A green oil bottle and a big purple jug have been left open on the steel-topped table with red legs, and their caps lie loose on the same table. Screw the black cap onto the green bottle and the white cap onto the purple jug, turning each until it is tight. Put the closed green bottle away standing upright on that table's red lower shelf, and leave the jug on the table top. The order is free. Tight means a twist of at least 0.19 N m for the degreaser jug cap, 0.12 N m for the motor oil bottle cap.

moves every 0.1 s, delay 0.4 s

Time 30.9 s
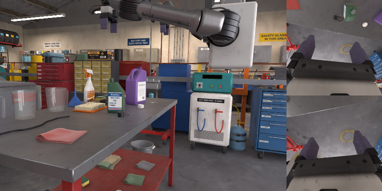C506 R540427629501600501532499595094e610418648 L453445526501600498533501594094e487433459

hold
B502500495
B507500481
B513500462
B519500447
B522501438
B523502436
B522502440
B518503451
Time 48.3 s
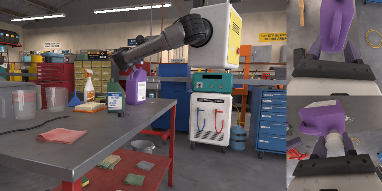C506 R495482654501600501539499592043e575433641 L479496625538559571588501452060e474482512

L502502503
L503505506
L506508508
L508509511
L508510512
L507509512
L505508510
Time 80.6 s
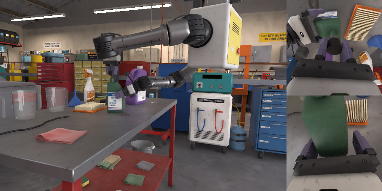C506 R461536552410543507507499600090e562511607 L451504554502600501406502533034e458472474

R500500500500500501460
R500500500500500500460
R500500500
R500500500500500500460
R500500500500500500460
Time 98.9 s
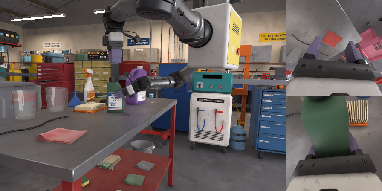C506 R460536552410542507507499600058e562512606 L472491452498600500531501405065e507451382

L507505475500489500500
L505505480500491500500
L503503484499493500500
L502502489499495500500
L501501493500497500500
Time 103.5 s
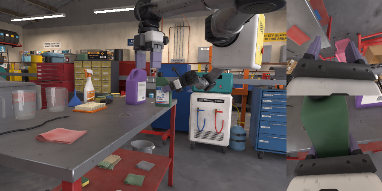C506 R538527562416543533536499593058e620517616 L508496417498600499564500423065e563451363

hold
hold
hold
hold
hold
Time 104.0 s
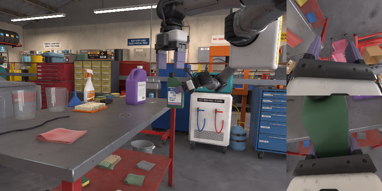C506 R552527556416543533536499593058e636517610 L522496411498600499564500423065e581451357

hold
hold
hold
hold
R500500500 L499502500
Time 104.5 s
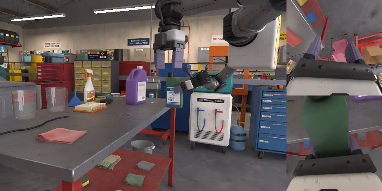C506 R551527557416543533536499593058e636517610 L521496411498600499564501423065e580451357

R500503500e500505500 L500505500e500505500
R500507500e499509500 L500508500e500510500
R500510500e499513500 L500511501e500513500
R500512500e500515500 L499514501e500515500
R500516500e500518500 L500518500e500518500
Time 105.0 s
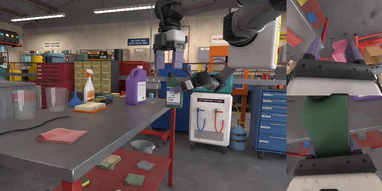C506 R551528557416543533536499593058e636517610 L521496411498600499564501423065e580451357

R500519500e500520500 L500521500e500520500
R500522501e501522500 L500524500e500521500
R500524501e502523499 L499526501e500522500
R500523500e501522499 L500525500e500522500
R500520500e500521500 L500522500e500521500
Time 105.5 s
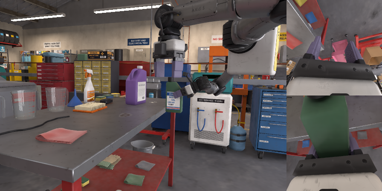C506 R551536557416543533536499593058e636524610 L521504411498600499564501423065e580458357

R500519500e500521500 L499521500e500521500
R500519500e500521500 L499521501e500521500
R500519500e500521500 L500521501e500521500
R500519500e500521500 L500521500e500521500
R500518500e500521500 L500520500e500521500
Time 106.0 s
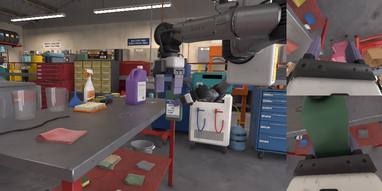C506 R551548557416543533536499593058e636536610 L521517411498600499564500423065e580469357

R500519500e500521500 L499521500e500521500
R500519500e500521500 L499520501e500521500
R500520501e500521500 L500521501e500521500
R500519501e500521500 L500521500e500521500
R500518500e499521500 L500521500e500521500
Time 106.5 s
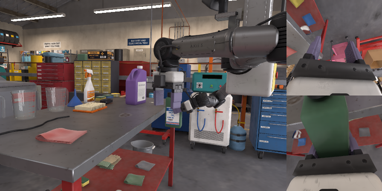C506 R551560557416543533536499593058e636547610 L521528411498600499564501423065e580480357

R500519500e500522500 L500522500e500522500
R500519500e500522500 L499521500e500522500
R500521500e500522500 L499522500e500522500
R500520500e500522500 L500522501e500522500
R499521500e500522500 L500523501e500522500
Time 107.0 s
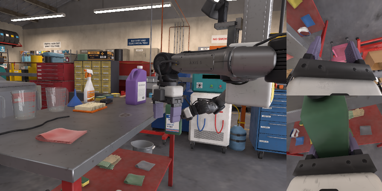C506 R551571557416543533536499593058e636558610 L521540411498600499564501423065e580492357

R500519500e500522500 L500521500e500522500
R500520500e500522500 L499522500e500522500
R500519501e500522500 L499521500e500522500
R500520501e500522500 L500522501e500522500
R500520500e500522500 L500522501e500522500
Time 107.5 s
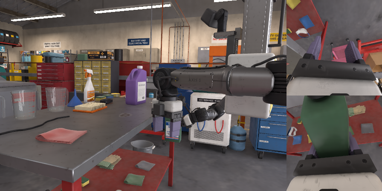C506 R551583557416543533536499593058e636570610 L521552411498600499564501423065e580503357

R500520500e500522500 L500522500e500522500
R500519500e500522500 L499521500e500523500
R500519500e500522500 L499521500e500522500
R499521500e500522500 L499523501e500522500
R499520501e500522500 L500522501e500522500
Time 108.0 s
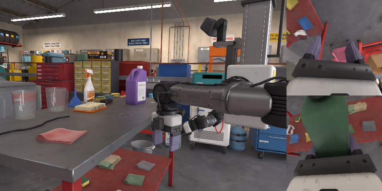C506 R551595557416543533536499593058e636582610 L521563412498600499564501423065e580515357

R500520501e500522500 L500522500e500522500
R500520500e500522500 L500522500e500522500
R500519500e500521500 L500521500e500522500
R500519500e500521500 L499521500e500521500
R500520500e500522500 L499522501e500521500
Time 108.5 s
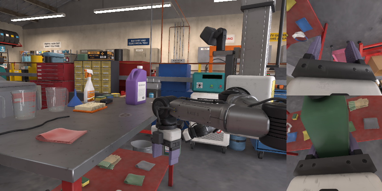C506 R551606557416543533536499593058e636594610 L521575411498600499564501423065e580527357

R500521500e500522500 L499522501e500522500
R500519500e500521500 L500521500e500522500
R500516501e499520500 L500519500e500521500
R500513501e498519501 L500515500e500522500
R499510501e498516501 L499512501e500518500
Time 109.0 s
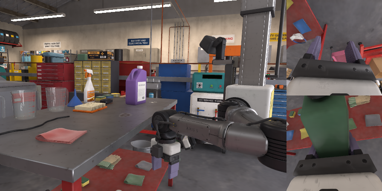C506 R551618557416543533536499593058e636605610 L521587411498600499564501423065e580538357

R499506500e499510500 L499508501e500511500
R499503500e500505500 L499505500e500505500
hold
hold
hold
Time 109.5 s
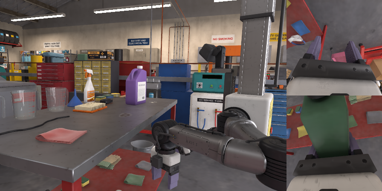C506 R551626557416543533536499593058e636615610 L521595411498600499564501423065e580550357

R499500501
R497503501
R494507502
R491510503
R487514505
R483518506
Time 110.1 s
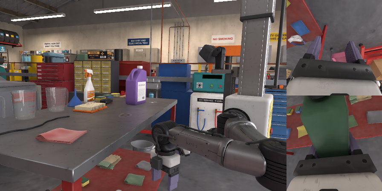C506 R551627557416543533536499593058e636617610 L521596411498600499564501423065e580551357

R479521507e494501496
R476522509e491500496
R474521510e490500495
R472521511e488501494
R471519511e486501493
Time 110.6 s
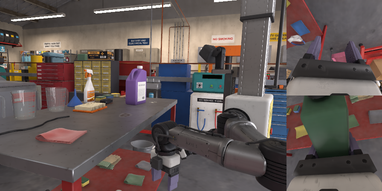C506 R545635559416543533536499593058e635618608 L521596411498600499564501423065e580551357

R470518511e485501491
R470517510e484500490
R470516510e482500490
R470516511e482500489
R469515512e481499488
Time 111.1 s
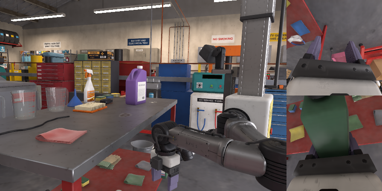C506 R531647563416543533536499593058e629619605 L521596411498600499564500423065e580551357

R469515512501500501500e480499487
R470516512e480500485
R472517511e481500484
R474519510e481500482
R479520508e483502481
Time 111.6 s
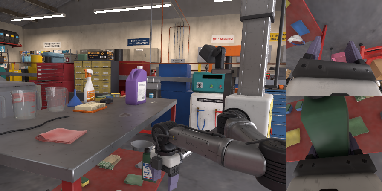C506 R515657569416543533536499593058e620618599 L521596411498600499564500423065e580551357

R484520506e486503481
R490518503e490503484
R495515502
R497509501
R499505502500501501500
